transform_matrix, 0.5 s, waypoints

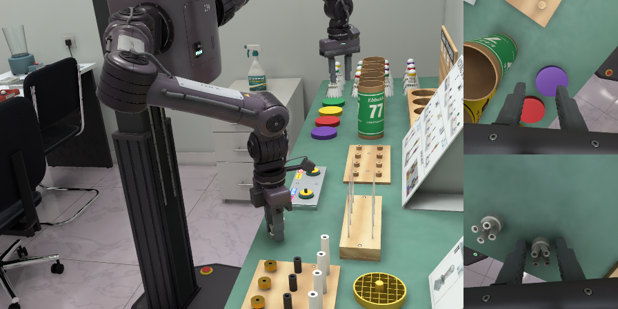R 407 -285 16, 1 0 -100, 66 -75 1, 34. L 425 307 206, 0 0 -100, -81 -59 0, 36. Camera 771 -1191 618, -41 83 -38, 91 40 -11
right matrix: 0.747 0.664 0.008 0.407 0.664 -0.747 -0.002 -0.285 0.005 0.006 -1.000 0.016; gripper: 0.034
left matrix: 0.587 -0.810 0.003 0.425 -0.810 -0.587 -0.001 0.307 0.003 -0.002 -1.000 0.206; gripper: 0.036

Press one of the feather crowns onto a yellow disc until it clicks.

right matrix: 0.748 0.664 0.007 0.408 0.664 -0.748 -0.002 -0.285 0.005 0.006 -1.000 0.023; gripper: 0.010
